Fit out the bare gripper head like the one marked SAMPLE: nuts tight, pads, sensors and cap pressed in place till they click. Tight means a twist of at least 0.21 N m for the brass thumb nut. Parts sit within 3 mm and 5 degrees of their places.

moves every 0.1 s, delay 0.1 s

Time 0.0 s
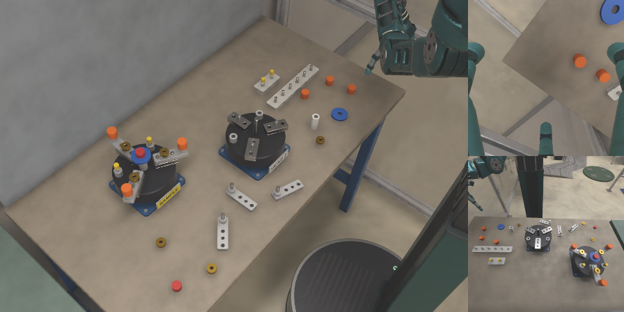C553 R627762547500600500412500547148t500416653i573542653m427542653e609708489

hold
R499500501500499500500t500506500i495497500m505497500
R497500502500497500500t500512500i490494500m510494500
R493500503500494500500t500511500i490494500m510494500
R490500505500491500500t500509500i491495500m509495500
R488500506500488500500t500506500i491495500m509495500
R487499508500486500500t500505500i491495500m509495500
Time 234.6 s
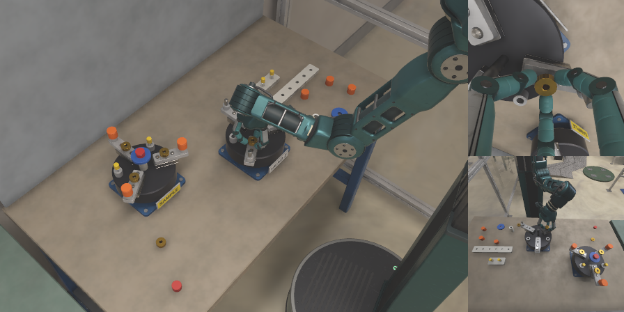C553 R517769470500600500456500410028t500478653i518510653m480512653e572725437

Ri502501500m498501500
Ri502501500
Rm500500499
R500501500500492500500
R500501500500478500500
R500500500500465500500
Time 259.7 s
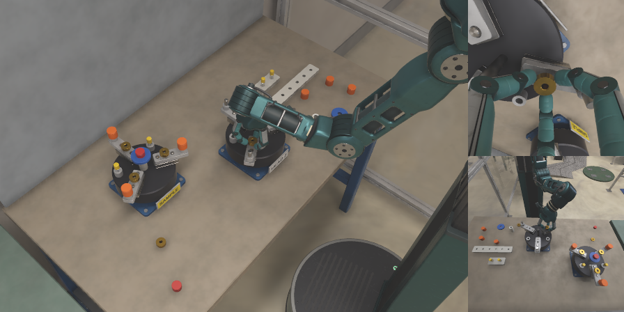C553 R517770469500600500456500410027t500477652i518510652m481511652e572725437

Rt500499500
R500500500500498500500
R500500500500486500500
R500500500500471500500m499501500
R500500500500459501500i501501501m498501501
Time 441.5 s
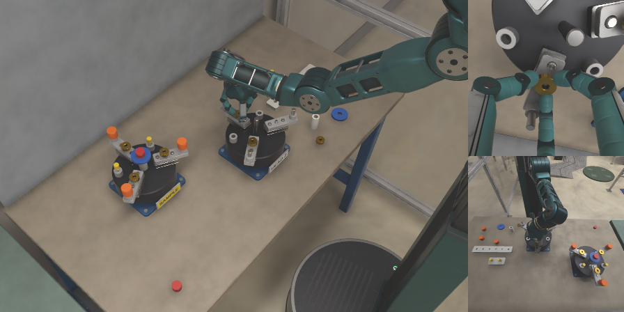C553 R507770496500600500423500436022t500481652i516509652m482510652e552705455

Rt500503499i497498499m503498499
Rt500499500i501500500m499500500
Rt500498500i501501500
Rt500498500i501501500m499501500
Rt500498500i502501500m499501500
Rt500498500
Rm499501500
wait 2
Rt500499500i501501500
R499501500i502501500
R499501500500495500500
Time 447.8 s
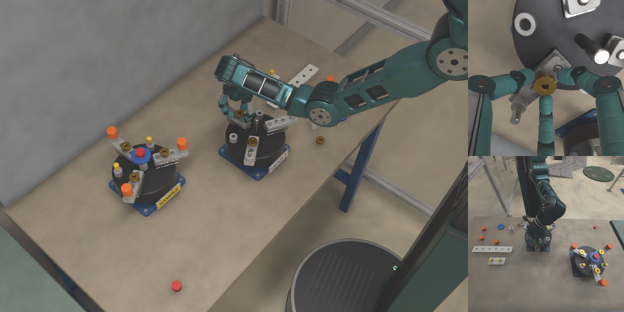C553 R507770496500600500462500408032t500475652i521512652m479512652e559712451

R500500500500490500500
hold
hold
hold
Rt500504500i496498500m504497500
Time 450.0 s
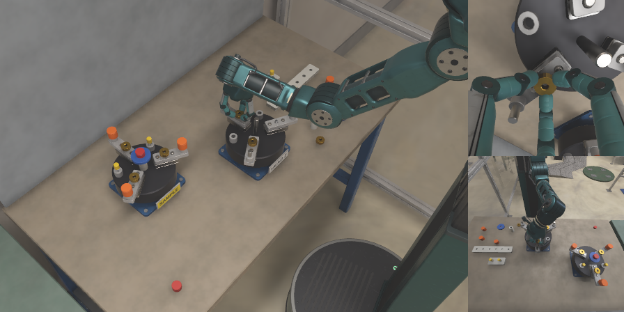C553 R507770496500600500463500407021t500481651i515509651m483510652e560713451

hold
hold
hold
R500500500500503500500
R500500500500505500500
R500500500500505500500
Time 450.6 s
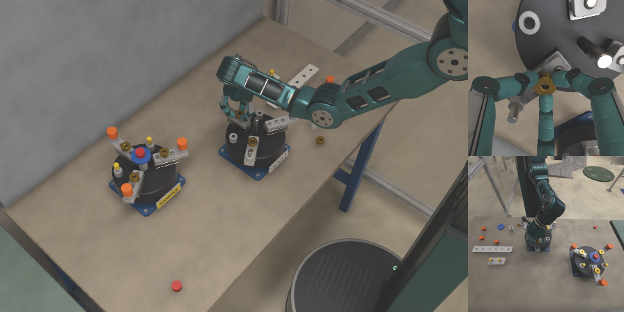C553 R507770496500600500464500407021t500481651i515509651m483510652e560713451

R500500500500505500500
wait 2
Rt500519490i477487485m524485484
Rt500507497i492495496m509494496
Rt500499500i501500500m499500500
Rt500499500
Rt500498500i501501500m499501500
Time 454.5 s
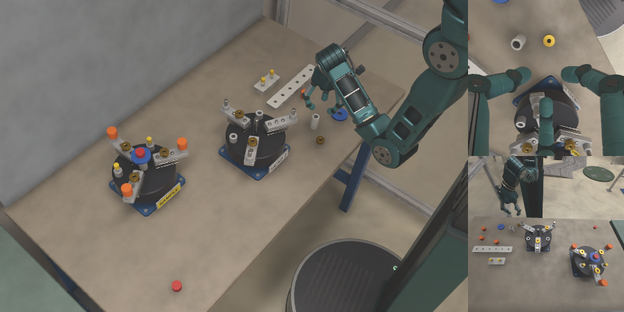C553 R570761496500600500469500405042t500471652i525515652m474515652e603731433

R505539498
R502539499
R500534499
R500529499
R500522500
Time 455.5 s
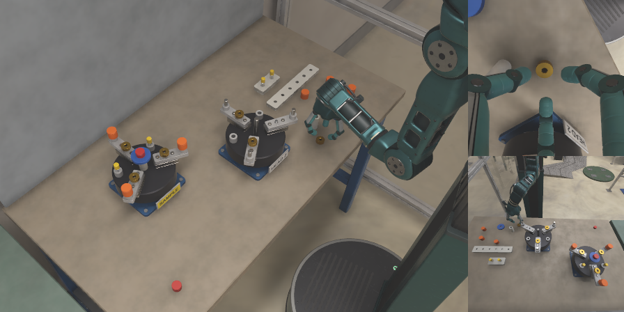C553 R573788495500600500468500405042t500471652i526515652m474515652e608732426

hold
hold
R499504501
R498508501
R498512501
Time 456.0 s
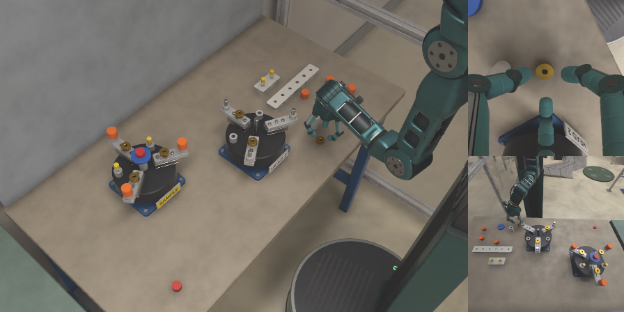C553 R573790495500600500469500405042t500471652i526515652m474515652e608732426

R499515501
R499516501
R500516500
R500513500
R500510500
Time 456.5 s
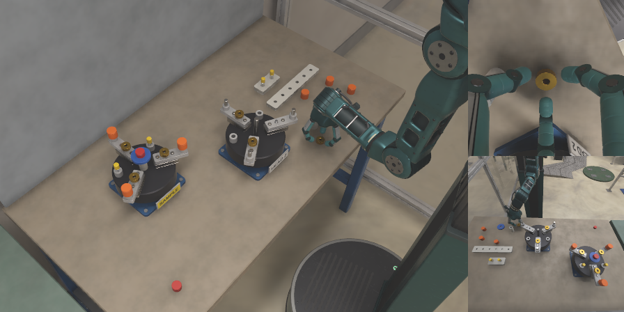C553 R573798495500600500469500405042t500471652i526515652m474515652e608732427

R500506500
hold
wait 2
Rt500504500i496498500m504498500
hold
Rm504498500
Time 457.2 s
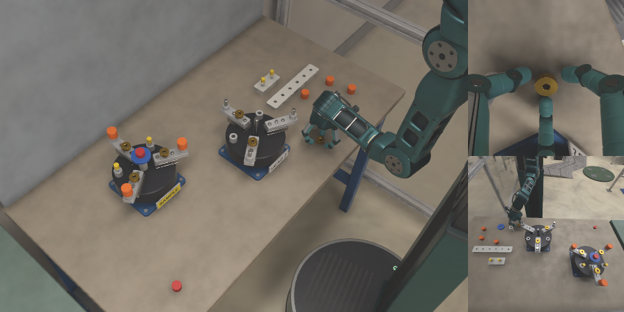C553 R573800495500600500469500405041t500472652i525514652m475515652e607732427

Rt500504500i496498500m504498500
Rm504498500
Rt500504500i496498500m504498500
Rt500504500i496498500m504498500
Ri496498500m504498500
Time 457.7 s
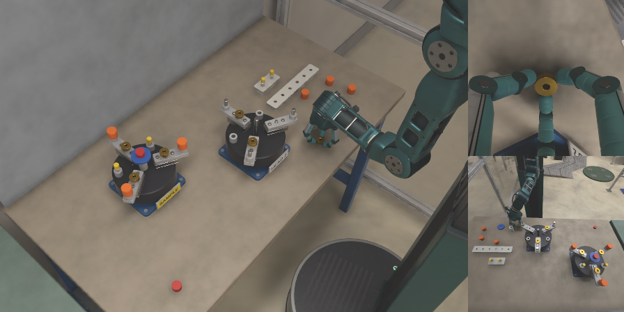C553 R573800495500600500469500405028t500478652i519511652m481511652e607732427

Rt500499500i499500500m501499500
Rt500504498i494496497m507496497
R500500500t500510496i488493493m513493493
Rt500513494i484491491m516491490
Rm515491491
hold
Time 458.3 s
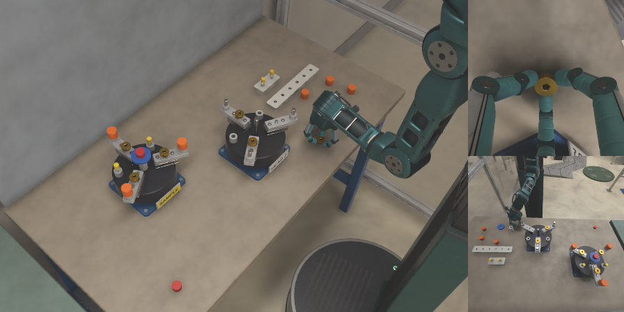C553 R573800495500600500469500405022t500480652i517510652m484509652e607732427

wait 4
R500499501
hold
hold
hold
R499497500500499500500
R499493499500498500500
R500489499500498500500
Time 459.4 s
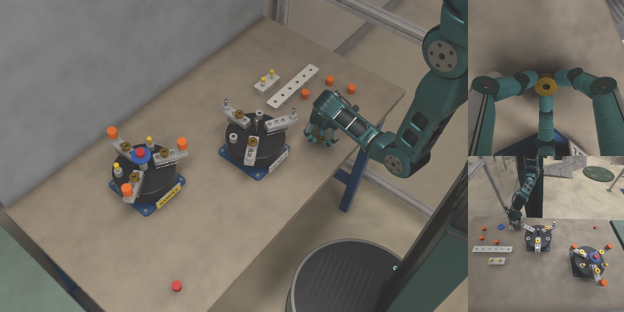C553 R573799496500600500469500405022t500480652i517510652m484509652e607732428

R500485499500497500500
R500479499500496500500
R500473499500495500500
R500467499499494500500
R500462498499493500500
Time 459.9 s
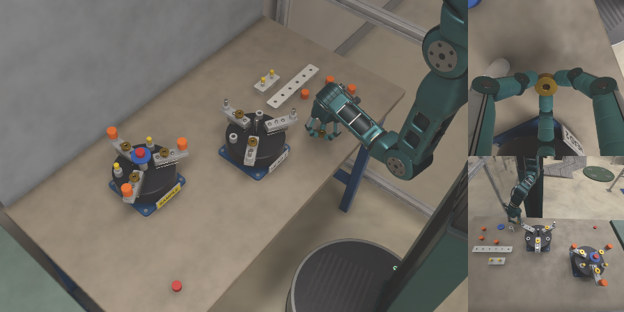C553 R573790495500600500475500403022t500480652i517510652m484509652e609731426

R500460498500492500500
R499460498500492500500
R496461500500491500500i486490492m514491493
R491462501500490500500i486490492m514491493
R483467499499487500500i486490492m514491493
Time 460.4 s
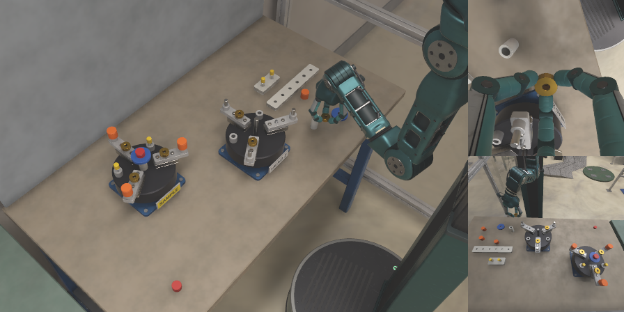C553 R572769494500600500489500401022t500480652i517510652m484509652e608732427

R475474497499485500500i486490492m514491492
R469482497500484500500i486490492m514491492
R466488498500484500500i486490492m514491492
R464494498499484500500i486490492
R462497498499484500500i486490492
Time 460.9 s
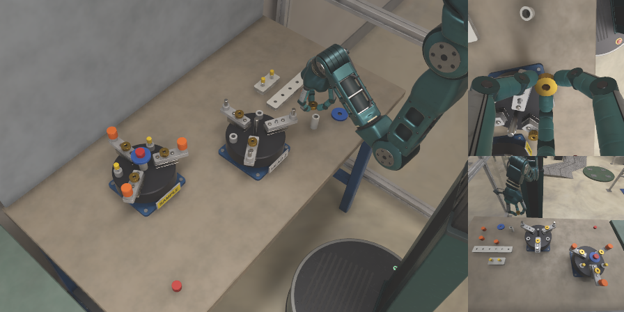C553 R559757493500600500516500401022t500480652i517510652m484509652e601731434

R462498497500484500500i486490493
R462498496500485501500i486490493
R466500497500487501500i486490492
R472502498500489501500i486490492
R483507498500493501500i486490492
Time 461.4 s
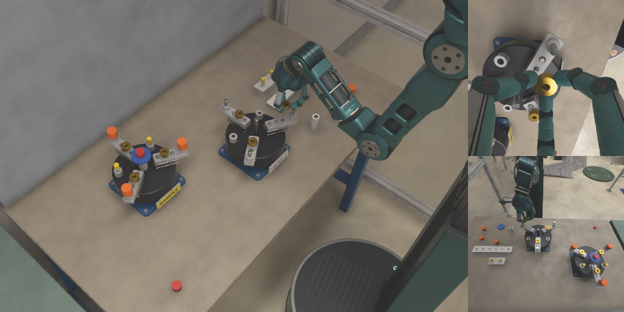C553 R539756492501600500542499409022t500480652i517510652m484509652e592729440

R493511499500496501500i486490492
R500512499i486490492
R501509500i486490492
R500505500i486490492
Ri486490492
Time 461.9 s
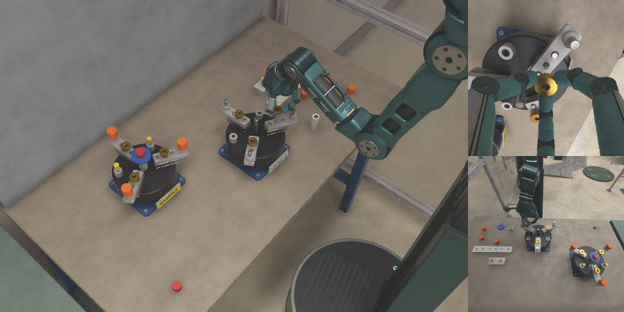C553 R535761491500600500549500413022t500480652i517510652m484509652e592729439

Ri486490492m514491493
Ri486490492m514491493
Ri486490492m514491493
R501501500i487490492m514491492
R501503500i487489492m514491492
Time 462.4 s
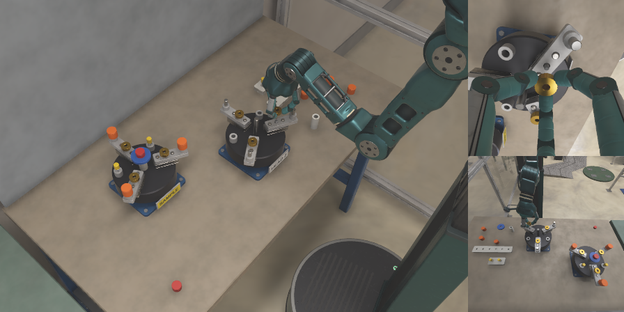C553 R535761491500600500549500413022t500480652i517510652m484509652e592729439

R501505500i487489492m514491492
R500506500i487489492m514491492
R500506500i487489492m514491492
R500506500i487489492m514491492
R500506500i487489492m514491492
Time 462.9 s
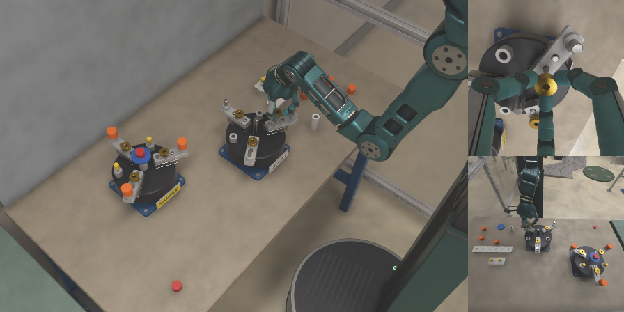C553 R535764491500600500549500413022t500480652i517510652m484509652e593729439

R500506500i487489492m514491492
R500505500i487489492m513491492
R500505500i487489492m513491492
R500505500i487489492m513491492
Ri487489492m513491492
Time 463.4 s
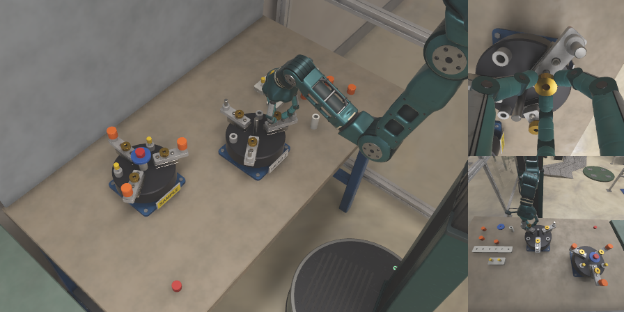C553 R535767491500600500549500413022t500480652i517510652m484509652e594730438

R500502500i487489492m513491493
Ri487489492m513491493
R501502500i487489492m513491493
Ri487489492m513491493
R500502500i487489492m513491493
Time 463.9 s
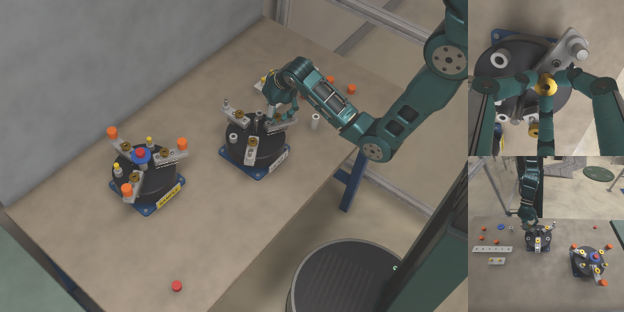C553 R535768491500600500549500413022t500480652i517510652m484509652e594730438

Ri487489492m513490493
R500501500i487489492m513490493
R500501500i487489492m513490493
Ri487489492m513490492
R500501500i487489492m513490492
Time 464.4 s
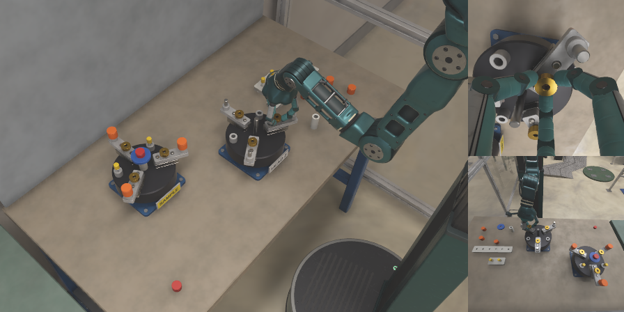C553 R535769491500600500549500413022t500480652i517510652m483510652e594730438

R500501500i487489492m513490492
R500502500i487489492m513490493
Ri487489492m513490493
R500501500i487489492m513490493
Ri487489492m513490493
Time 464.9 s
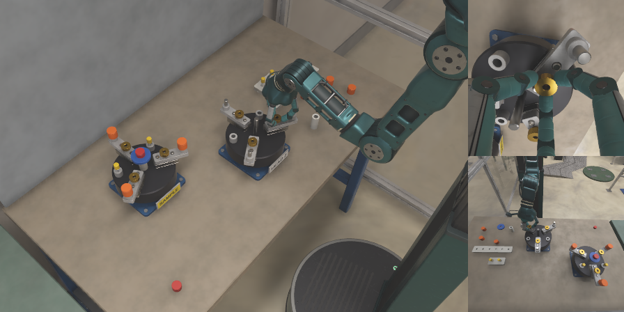C553 R535770491500600500549500413022t500480651i517510652m483510652e594730437

R500502500i487489492m513490493
Ri487489493m513490493
R500500500i487489493m513490493
Ri487489493m513490493
Ri487488492m513490493
Ri487488492m513490493
Ri487488492m513490493
Ri487488492m513490493
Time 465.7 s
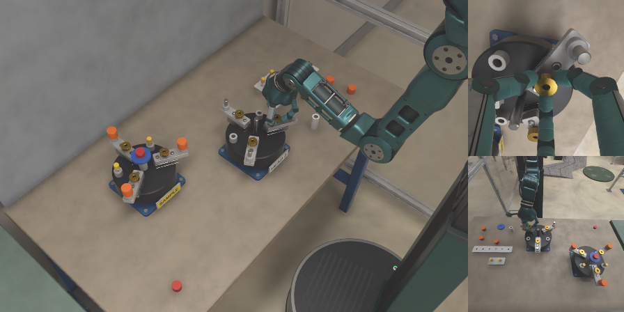C553 R535770491500600500549500413022t500480651i517510652m483510652e594730437

R500500500500501500500i487488492m513490493
R500500499500512500500i487488492m513490493
R500500499500525500500i487488492m513490493
R500500499500532500500i488488492m513490492
R500500499500533499500i488488492m513490492
R500500499500533499500i488488493m513490493
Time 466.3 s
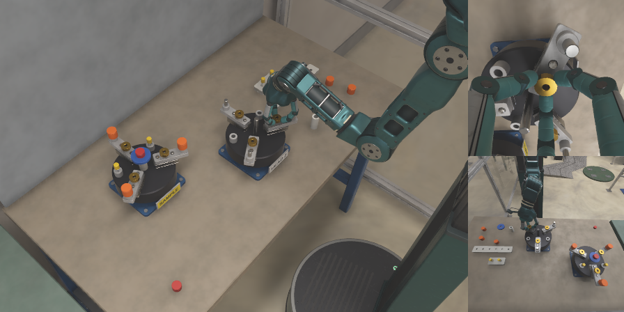C553 R535770491499600500521500402022t500480651i517510652m484510652e592729438

R500500499500533500500i488488493m513490493
R500500499500533500500i488488493m513490493
R500500499500533499500i488488493m513490493
R500500499499533499500i488488492m513490492
R500500500499531500500i488488492m513490492
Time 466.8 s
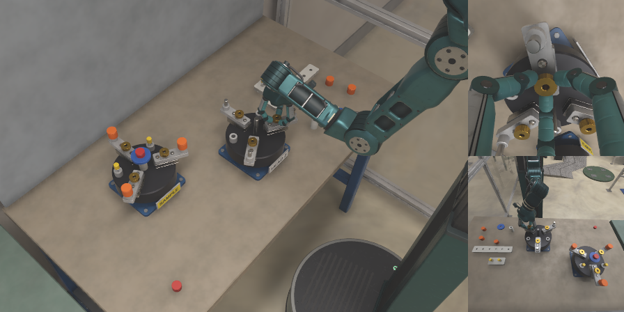C553 R535770491500600500462500408022t500480651i516510652m483510652e584727442

R500500500500520500500t500512494i488489492m513489492
R500500499500508500500i488488493m513490493
Ri488488493m512490493
Ri489488493m512489493
Rt500510496i491491494m510491494
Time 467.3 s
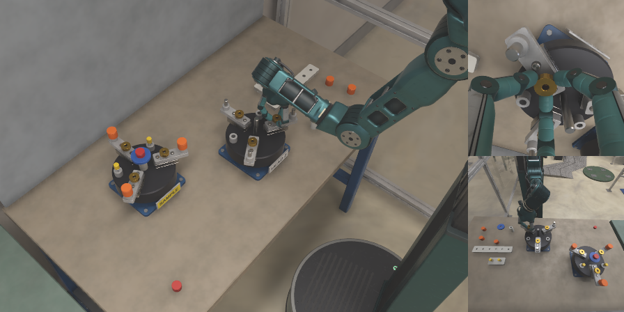C553 R535770491500600500436500423022t500480651i516509651m483510652e579725444

Rt500504499i496496498m504497498
Rt500499500i501500500m499500500
Rt500499500
R500501500t500498500i501501500m499501500
Ri501501500
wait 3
R500499500
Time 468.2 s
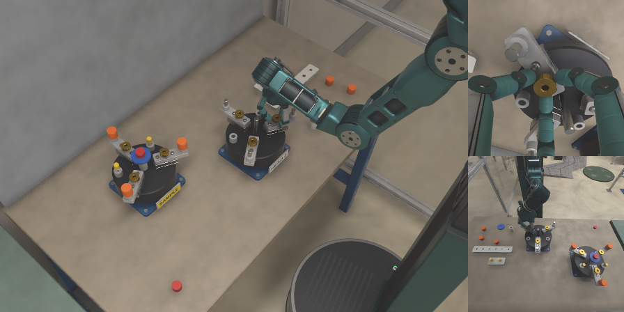C553 R535770491500600500436500423028t500477652i519511652m481511652e579725444

R500499500500498500500t500501500
R500499500500485500500
R500500500500469500500
R500500499500460500500
R500500500500458500500
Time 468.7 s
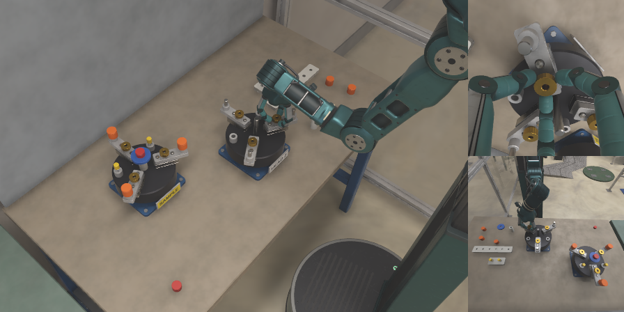C553 R535770491500600499461499408027t500477652i519511652m481511652e582726443

R500500500500458500500t500501499
R500500500500459501500
R501500500500459501500
R501500500501460501500
R501500500501473501500
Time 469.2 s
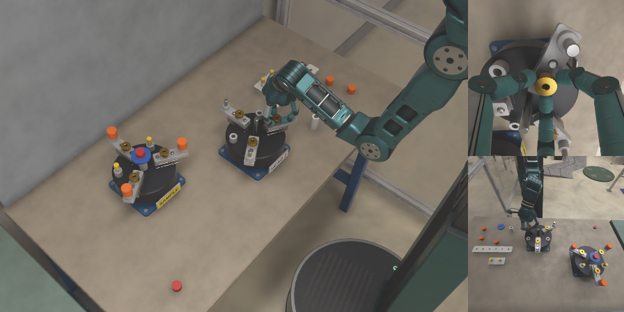C553 R535770491500600499535499406027t500478651i519511652m481511652e592729438

hold
R500500500
hold
Rt500498501i499500501m501499500
Rt500497501i497498500m504498500
R500500500500501500500
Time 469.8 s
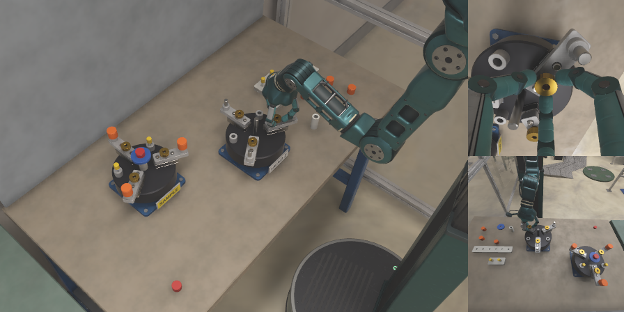C553 R535770491500600500550500413027t500478651i519511652m481511652e595730437

R500500500500512500500t500499501i499500500m501500500
R500500500500525499500t500505498i494497497m506497497
R500500500500532499500t500510496i488493494m512493493
R499500501500534500500t500513495i484491491m516491491
R499500501500534500500t500509497i488493494m513492493
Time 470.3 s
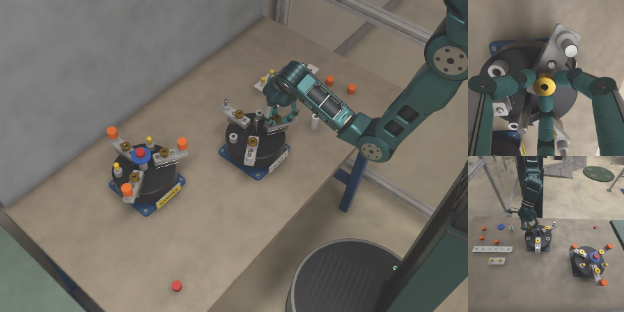C553 R535770491500600500523500403024t500478651i516509652m483510652e592729438

R500499501500533500500t500510496i487492493m514492492
R500499501500533500500i486492493m515491492
R500499502500534499500
R500499502500534499500
R501499502500532499500
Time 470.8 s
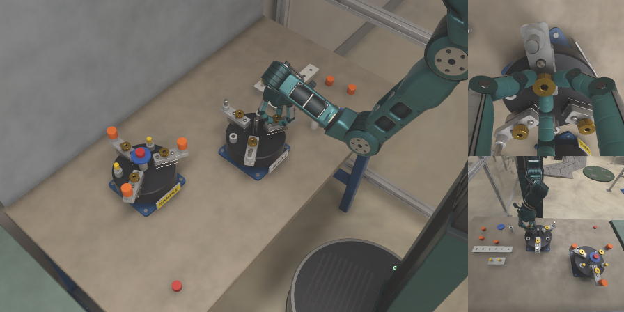C553 R535770491500600500463500407022t500478651i516509651m484509652e584727442

R501499502500521500500
R501499502500509500500
hold
hold
R501500500
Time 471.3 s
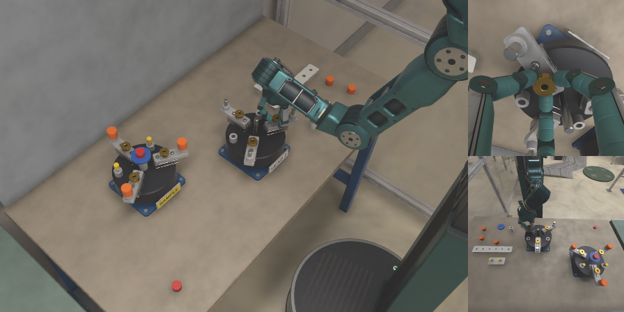C553 R535770491500600500436500423022t500479651i516509652m484509652e579725444

hold
hold
hold
R500500500
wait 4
Rt500505498i493496497m508496497
Rt500501500i499500500m501500500
Rt500499500i501500500m499500500
Rt500498500i501501500m499501500
hold
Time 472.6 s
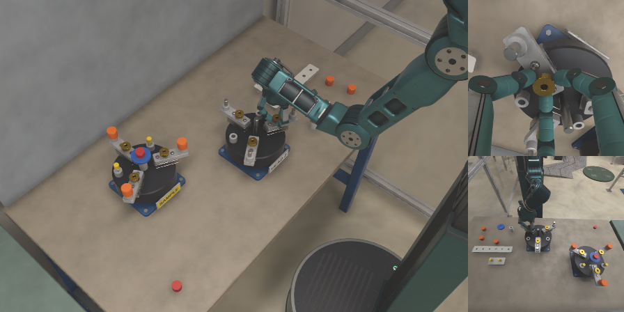C553 R535770491500600500436500423026t500476652i517510652m482510652e579725444

Ri501500500
R501500500500491500500m500500499
R501500501500475500500t500501499
R501500501500463500500t500502500
R501499501500458500500
R501499500500458500500
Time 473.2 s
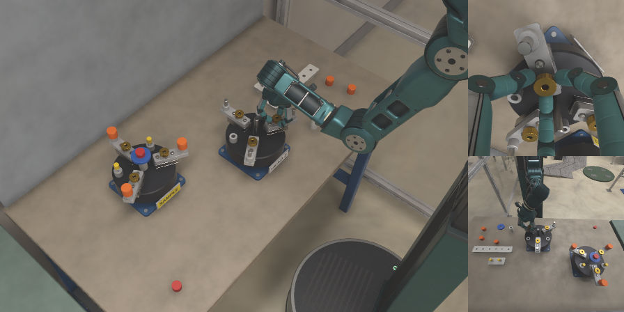C553 R535770491500600500462500407027t500477651i518510652m482511652e584727442

R500500500500458500500i499500499
R500501500500458501500
R501500501500458501500
R500499501500468501500
R500499500501484500500
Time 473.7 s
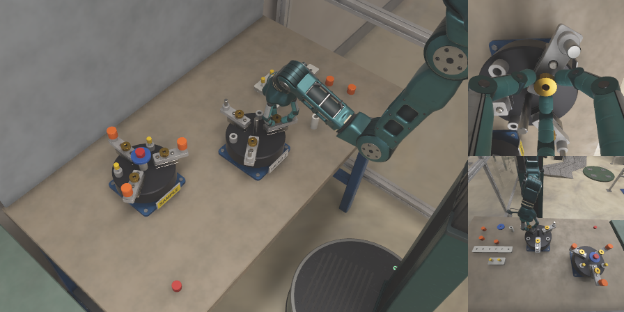C553 R535770491500600499538499407027t500477652i518510652m481511652e593730438

hold
hold
hold
Rt500504501i502501501m503498501
hold
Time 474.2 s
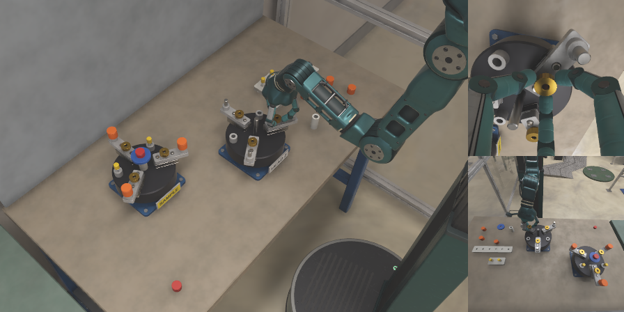C553 R535770491500600500550500414027t500478652i518511652m481511652e594730437

R500500500500507500500t500499500i501500500m499500500
R500501500499520500500t500503498i494497498m505497497
R500501499499530500500t500508496i489493495m510494494
R500500500500533500500t500512494i485491492m514492492
R500500500501533500500t500508496i491495496m509495496
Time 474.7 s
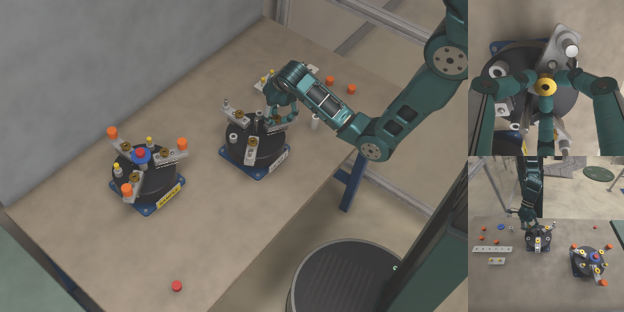C553 R535770491500600499521499402023t500479652i517510651m483510651e592729438

R501499500500534499500
R501499499500534499500
R500500499500533500500
R500500500500533500500
R500500500500533500500
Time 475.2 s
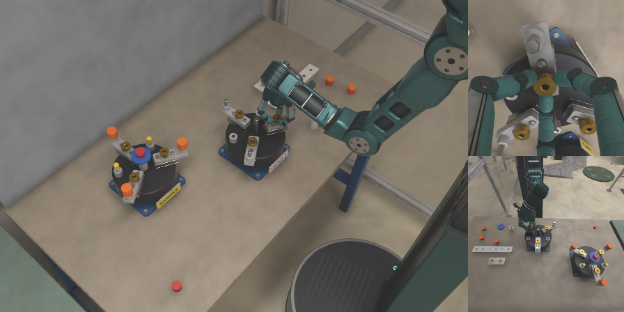C553 R535770491500600500461500408023t500479652i517510651m483510651e585727441

R500500500500526499500
R500500500500513499500
hold
hold
Rt500506498i494496497m506496497
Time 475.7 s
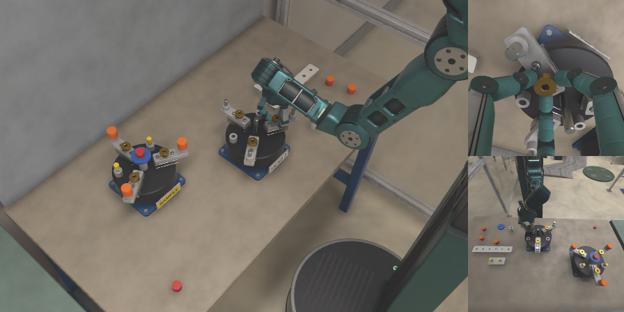C553 R535770491500600500436500423023t500479652i517510651m483510651e579725444

Rt500502499i498499499m502498499
Rt500499500i501500500m499500500
Rt500499500i501501500m499501500
Rt500499500i501501500m499501500
Rt500499500
R500500500500498500500
R500500500499483500500
R500500500499468500500
